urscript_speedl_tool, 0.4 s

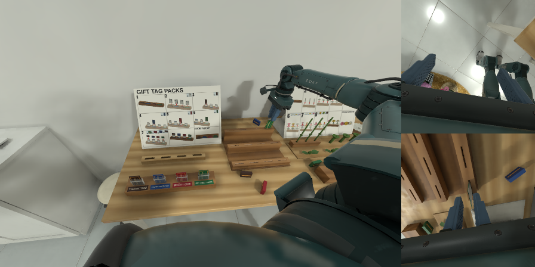R 357 386 551, 0 100 0, -10 0 99, 19. L -485 320 23, 0 100 0, 88 0 47, 110. Base. Head -28 42. Camera 533, 0 67 74, 100 0 0

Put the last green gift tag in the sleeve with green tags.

speedl(in_tool([-0.016, 0.009, 0.005, 0.00, 0.00, 0.00]), a=5) # right
rq_move(211) # right
speedl(in_tool([0.000, 0.000, 0.000, 0.00, 0.00, 0.00]), a=5) # left
rq_move(0) # left
set_base([0.000, 0.000, 0.000])
set_head([0.00, 0.00])
